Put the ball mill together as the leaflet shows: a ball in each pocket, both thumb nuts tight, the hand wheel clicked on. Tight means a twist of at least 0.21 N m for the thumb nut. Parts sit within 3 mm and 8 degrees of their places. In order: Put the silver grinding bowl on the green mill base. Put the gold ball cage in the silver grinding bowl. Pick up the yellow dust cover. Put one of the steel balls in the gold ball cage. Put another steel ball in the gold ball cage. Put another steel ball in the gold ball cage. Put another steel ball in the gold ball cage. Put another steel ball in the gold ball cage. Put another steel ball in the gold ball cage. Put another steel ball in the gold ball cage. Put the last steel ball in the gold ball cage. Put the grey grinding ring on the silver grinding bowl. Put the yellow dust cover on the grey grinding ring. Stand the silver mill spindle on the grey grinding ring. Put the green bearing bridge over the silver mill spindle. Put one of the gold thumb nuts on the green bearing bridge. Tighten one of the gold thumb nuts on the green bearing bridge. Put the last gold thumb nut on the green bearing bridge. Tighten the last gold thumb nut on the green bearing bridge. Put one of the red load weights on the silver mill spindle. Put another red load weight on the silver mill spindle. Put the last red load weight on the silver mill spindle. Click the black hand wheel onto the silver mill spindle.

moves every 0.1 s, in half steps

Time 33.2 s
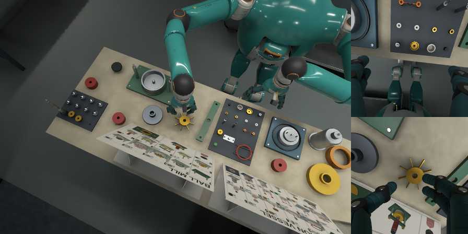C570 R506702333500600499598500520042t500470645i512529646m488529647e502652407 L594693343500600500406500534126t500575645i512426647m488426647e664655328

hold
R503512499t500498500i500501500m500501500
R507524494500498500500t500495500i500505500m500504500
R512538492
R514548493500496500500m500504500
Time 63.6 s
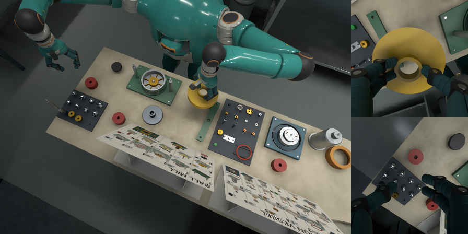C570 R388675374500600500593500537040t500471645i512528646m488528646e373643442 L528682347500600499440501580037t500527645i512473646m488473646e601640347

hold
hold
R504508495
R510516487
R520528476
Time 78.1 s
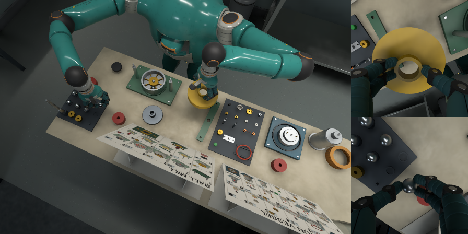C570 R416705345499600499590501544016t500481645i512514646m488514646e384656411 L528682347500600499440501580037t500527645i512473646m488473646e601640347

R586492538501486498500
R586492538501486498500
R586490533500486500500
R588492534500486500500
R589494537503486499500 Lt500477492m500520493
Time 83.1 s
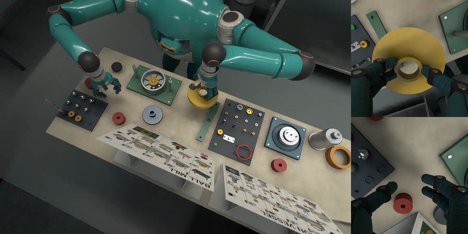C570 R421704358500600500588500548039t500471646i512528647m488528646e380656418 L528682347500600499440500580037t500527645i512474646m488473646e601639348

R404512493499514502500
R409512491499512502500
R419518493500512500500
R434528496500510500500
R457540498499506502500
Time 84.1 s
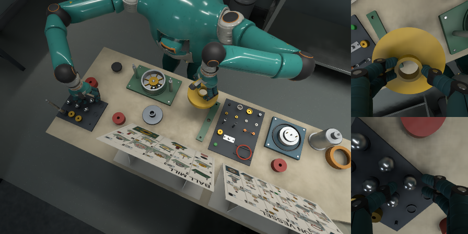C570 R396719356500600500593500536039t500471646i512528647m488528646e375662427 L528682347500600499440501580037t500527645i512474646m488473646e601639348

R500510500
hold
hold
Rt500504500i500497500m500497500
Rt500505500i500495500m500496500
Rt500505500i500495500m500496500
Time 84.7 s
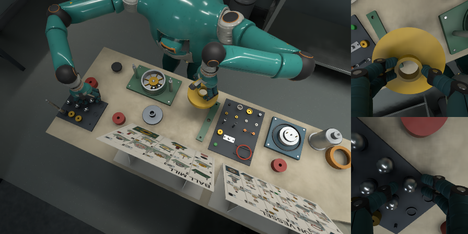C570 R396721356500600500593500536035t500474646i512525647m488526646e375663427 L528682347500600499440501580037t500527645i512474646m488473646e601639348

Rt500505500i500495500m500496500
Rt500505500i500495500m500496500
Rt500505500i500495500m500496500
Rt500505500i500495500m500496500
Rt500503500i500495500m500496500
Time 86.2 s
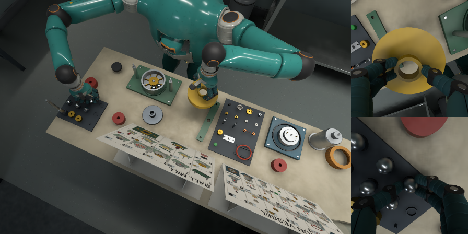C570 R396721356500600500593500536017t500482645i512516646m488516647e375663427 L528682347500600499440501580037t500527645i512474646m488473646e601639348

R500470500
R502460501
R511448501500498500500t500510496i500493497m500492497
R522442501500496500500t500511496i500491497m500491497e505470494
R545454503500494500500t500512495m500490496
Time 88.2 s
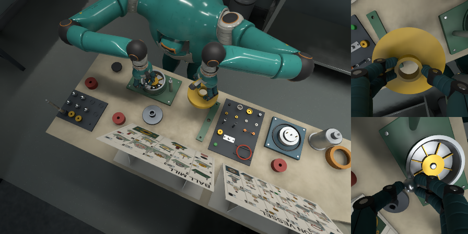C570 R467702369499600500575501566016t500482645i512516646m488515646e399653396 L528682347500600499440501580037t500527645i512474646m488473646e601640347

R559502543501494498500
R553504538500494500500
R543510531500496500500
R536518523501496498500
R520524514
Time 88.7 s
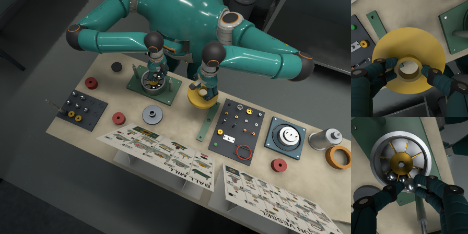C570 R480704378500600500572500569016t500482645i512516646m488515646e407654389 L528682347500600499440501580037t500527645i512474646m488473646e601640347

R505526509
R498522504
R500516500
R500508500
R500504500t500509497i500492497m500492497
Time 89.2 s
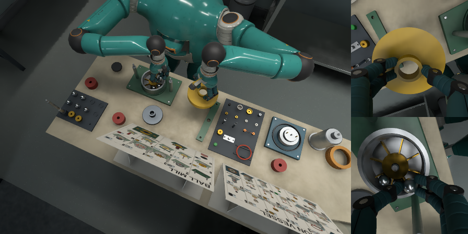C570 R481709380500600500572500570016t500482645i512516646m488515646e407657389 L528682347500600499440501580037t500527645i512474646m488473646e601640347

Rt500504499i500497499m500497499
Rt500499500i500501500m500501500
Rt500498500i500502500m500502500
Rt500497500i500503500m500503500
Rt500497500i500504500m500505500
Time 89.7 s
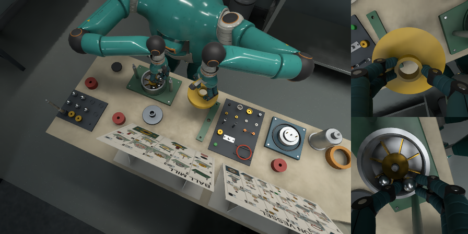C570 R481709379500600500572500570020t500479646i512517646m488517646e407657389 L528682347500600499440501580037t500527645i512474646m488473646e601640347

Rt500495500i500506500m500507500
Rm500506500
Ri500504500
hold
hold
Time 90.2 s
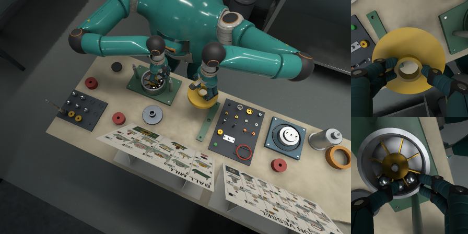C570 R481709379500600500572500570032t500474646i512524646m488524646e407657389 L528682347500600499440501580037t500527645i512474646m488473646e601640347

hold
hold
hold
R500490500i500501500m500501500
R498478499t500498500i500502500m500502500
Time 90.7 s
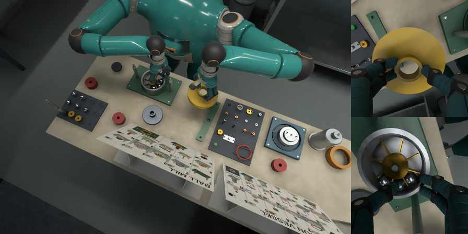C570 R481708379500600500572500570033t500474646i512525646m488524646e407656389 L528682347500600499440501580037t500527645i512474646m488473646e601640347

R488468492
R474466481500502500500m500502500
R451476464500506500500i500501500
R432488451500508500500t500499500i500501500m500502500
R421498443500508500500m500501500
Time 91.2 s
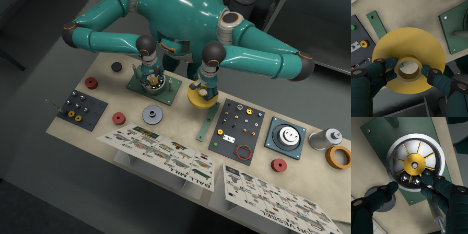C570 R471702372500600500574500567037t500472646i512527646m488527646e401654394 L528682347500600499440501580037t500527645i512474646m488473646e601640347

R415500441499508502500t500499500i500501500m500501500
R413500444499510502500t500499500i500501500
R413500451499512502500
R408504460499512502500
R406508470500512500500
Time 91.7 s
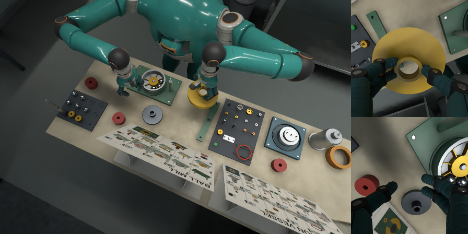C570 R448702359500600500580500560039t500471646i512528646m488527646e390656404 L528682347500600499440501580037t500527645i512474646m488473646e601640347

R402508474500514500500
R399510475499514502500e467498542
R402510474499512502500
R402508474500512500500
R399508475500514500500
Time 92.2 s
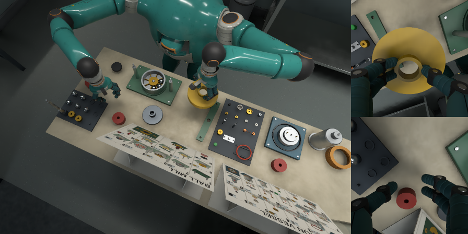C570 R424704352500600500586500551039t500471646i512528646m488528646e382656414 L528682347500600499440501580037t500527645i512474646m488473646e601640347

R401508476499514502500
R403510477499514502500
R407512477499512502500
R422520479499510502500
R438530482499508502500
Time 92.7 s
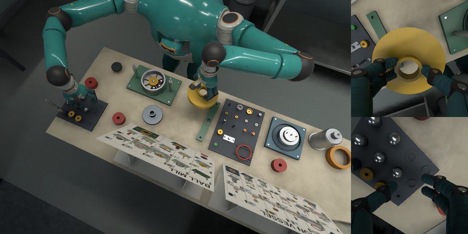C570 R396708346500600500592500539039t500471646i512528646m488528646e380658417 L528682347500600499440501580037t500527645i512474646m488473646e601640347

R461540489499506502500 Li500520493m500519494
R481544493
R495542497
R498536499498500499500
R500526500
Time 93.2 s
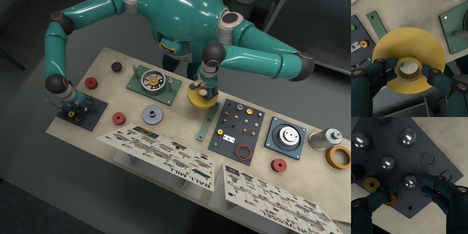C570 R390719344500600500593500537039t500471646i512528646m488528646e380663417 L528682347500600499440501580037t500527645i512474646m488473646e601640347

R501518503
R502508501
hold
R500500500
Rt500505500i500496500m500496500
Rt500506500i500495500m500495500
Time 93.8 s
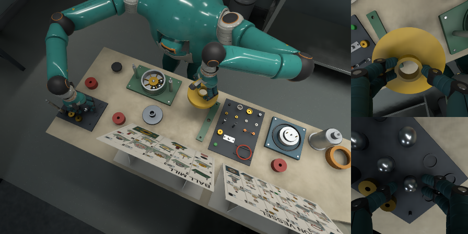C570 R390721344500600500593500537038t500472646i512527646m488527646e379664417 L528682347500600499440501580037t500527645i512474646m488473646e601640347

hold
Rt500506500i500495500m500495500
Rt500506500i500495500m500495500
Rt500506500m500495500
Rt500506500i500495500m500495500
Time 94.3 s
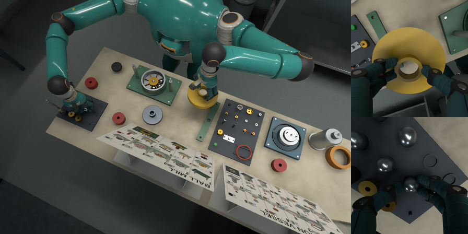C570 R390721344500600500593500537021t500481646i512520646m488519646e379664417 L528682347500600499440501580037t500527645i512474646m488473646e601640347

Rt500501500i500495500m500495500
Ri500500501m500495500
Rt500505498i500498499m500498499
Rt500511496i500495498m500496498
Rt500515494i500491496m500494497
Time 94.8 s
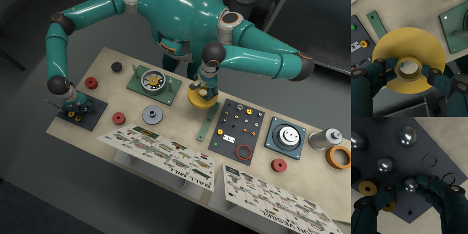C570 R390721344500600500593500537018t500483646i512518647m488517647e379664417 L528682347500600499440501580037t500527645i512474646m488473646e601640347

Rt500511496i500493498m500494498
R502498501
R502492501i500492498m500493498
R501482503i500492497
R499470502i500491497
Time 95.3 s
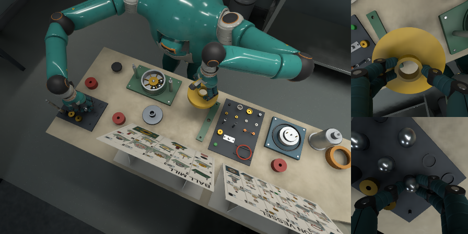C570 R391719344500600500593500537017t500484645i512519647m488517646e379663417 L528682347500600499440501580037t500527645i512474646m488473646e601640347

R502460501t500510496
R511448501t500511496i500491497m500492497
R522442504500498500500t500512495i500490496m500491496
R548450511500494500500t500513495i500489496
R570468519502490501500m500491497
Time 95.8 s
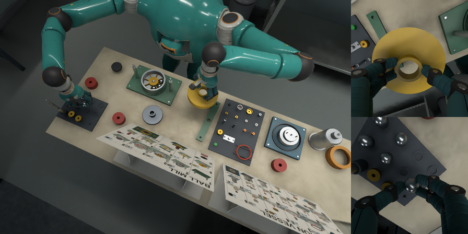C570 R396707345500600499592501538016t500484645i512518646m488516646e380658417 L528682347500600499440501580037t500527645i512474646m488473646e601640347

R584484524502488501500e504486495
R588492523501488498500
R591494522501488498500
R591494522501488498500
R590494524500488500500
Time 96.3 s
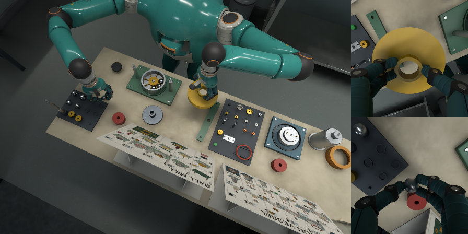C570 R417704351499600500588501548016t500484645i512518646m488517646e382656414 L528682347500600499440501580037t500527645i512474646m488473646e601640347

R587494523500488500500
R587494523501488498500
R588494523501488498500
R587492523500488500500
R583492525500488500500
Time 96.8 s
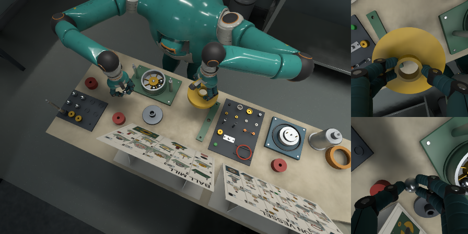C570 R441702357499600500582501557016t500484645i512518646m488517646e388655406 L528682347500600499440501580037t500527645i512474646m488473646e601640347

R581496535501490498500
R577498547501490498500
R569500556501492498500
R564502563500492500500
R559502563500492500500
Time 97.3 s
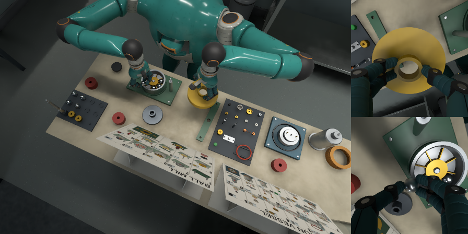C570 R463702371499600499576501565016t500484645i512518646m488517646e395654399 L528682347500600499440501580037t500527645i512474646m488473646e601640347

R554502558501492498500e526488481
R549504551503494499500
R542506546502496501500
R535512538501496498500
R529516529501496498500
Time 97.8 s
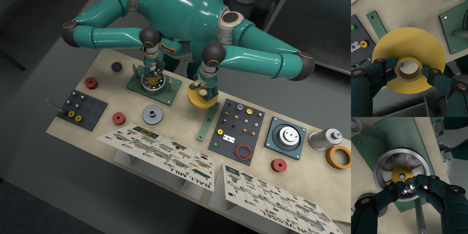C570 R476703384500600500572501569016t500484645i512518646m488517646e402653393 L528682347500600499440501580037t500527645i512474646m488473646e601640347

R516522518
R506524507
R500522500
R500516500
hold
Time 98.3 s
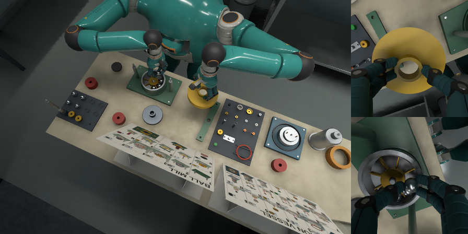C570 R478709386500600500572500570016t500484645i512518646m488517646e404656392 L528682347500600499440501580037t500527645i512474646m488473646e601640347

R500502500t500509497i500492497m500493498
Rt500503499i500497499m500498499
Rt500499500i500501500m500501500
Rt500498500i500502500m500502500
Rt500497500i500504500m500503500
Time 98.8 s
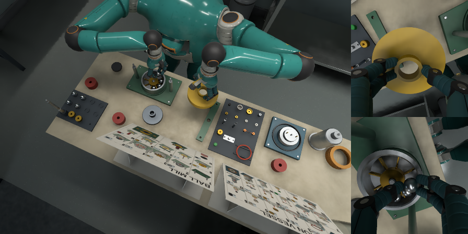C570 R478709386500600500572500570020t500482646i512519646m488518646e404656392 L528682347500600499440501580037t500527645i512474646m488473646e601640347

Rt500497499i500505500m500504500
Rt500493499i500508500m500506500
Rt500494500
Ri500503500m500505500
Ri500500501
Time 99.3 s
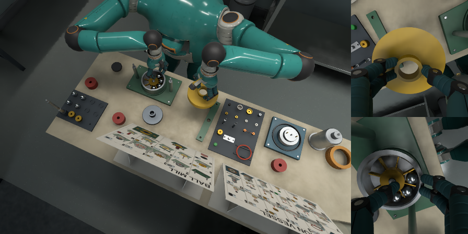C570 R478709386500600500572500570033t500475645i512526646m488524646e404656392 L528682347500600499440501580037t500527645i512474646m488473646e601640347

Ri500498500m500503500
Ri500498500m500501501
Rm500499501
hold
Ri500498500m500499500
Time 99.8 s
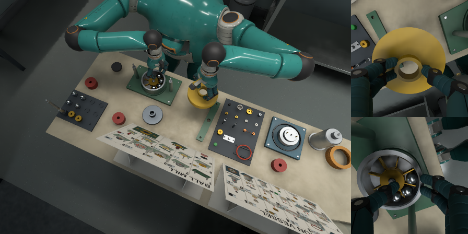C570 R478709386500600500572500570034t500474646i512525647m488525647e404656392 L528682347500600499440501580037t500527645i512474646m488473646e601640347

Ri500499500
hold
Rm500499500
hold
hold
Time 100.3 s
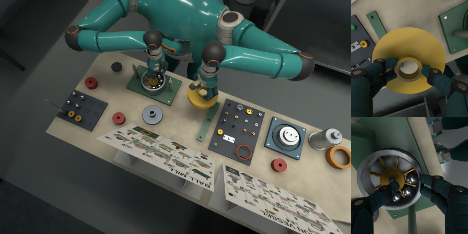C570 R478709386500600500572500570033t500474646i512524647m488525647e404656392 L528682347500600499440501580037t500527645i512474646m488473646e601640347

hold
hold
hold
hold
hold
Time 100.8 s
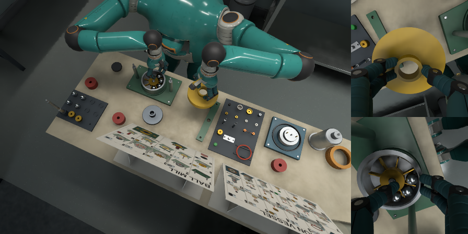C570 R478709386500600500572500570033t500474646i512524647m488525647e404656392 L528682347500600499440501580037t500527645i512474646m488473646e601640347

hold
Li500519494
Ri500501500
R500494500
R501484498t500498500i500502500m500501500
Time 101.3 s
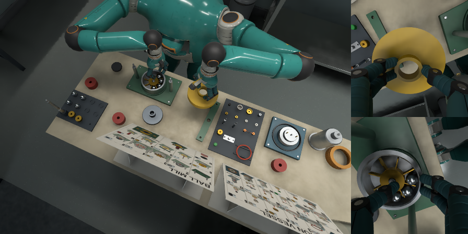C570 R478709386500600500572500570033t500474646i512525647m488524647e404656392 L528682347500600499440501580037t500527645i512474646m488473646e601640347

R494472493
R485464484500502500500m500502500
R469470466500504500500i500501500
R452482447500506500500t500499500i500501500m500502500
R438494434500508500500i500501500
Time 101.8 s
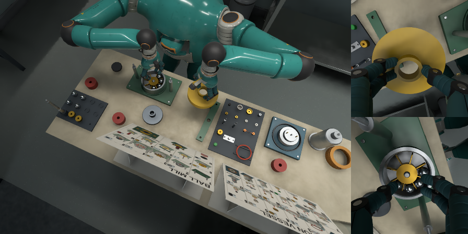C570 R472702379500600500574500568037t500472646i512526647m488526647e399653395 L528682347500600499440501580037t500527645i512474646m488473646e601640347

R432498429500508500500t500499500i500501500
R428498431499508502500t500499500i500501500m500501500
R427498435497508501500
R420500450497510501500
R413504468499512502500
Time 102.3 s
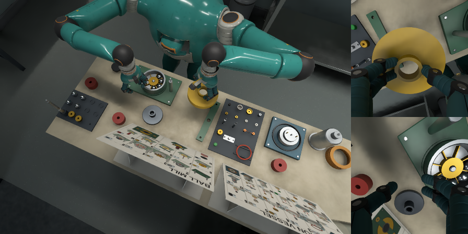C570 R452701362500600500579500562039t500471646i512527647m488528647e391655403 L528682347500600499440501580037t500527645i512474646m488473646e601640347

R406506483500512500500
R400510493500512500500
R399508499499512502500
R400508502499512502500
R400508502500512500500
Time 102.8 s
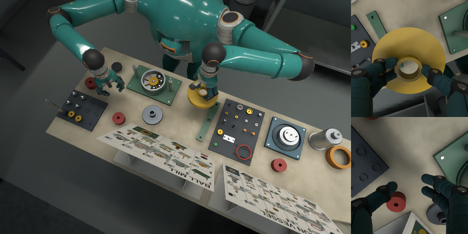C570 R425703360500600500585500552039t500471646i512527647m488528647e380656417 L528682347500600499440501580037t500527645i512474646m488473646e601640347

R402508503500512500500
R402510503499512502500e477494549
R402510503499512502500
R404510502500512500500
R410510500500512500500
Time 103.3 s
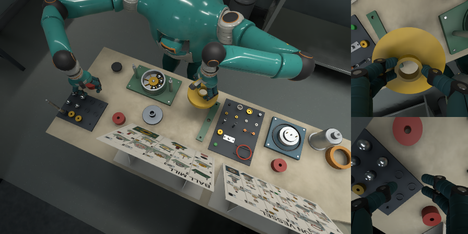C570 R399706361500600500591500542039t500471646i512527647m488528647e374656430 L528682347500600499440501580037t500527645i512474646m488473646e601639348

R421518499499510502500
R436528499499508502500
R458540500
R478546501500502500500
R493544501
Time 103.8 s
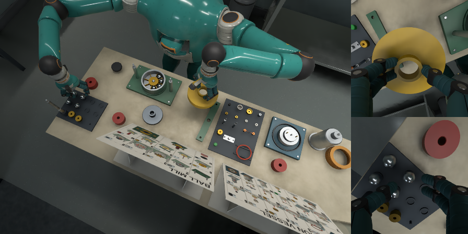C570 R384714361500600500593500537039t500471646i512527647m488528647e372659434 L528682347500600499440501580037t500527645i512474646m488473646e601639348

R498536499
R500526500
R500518500
R500512500
hold
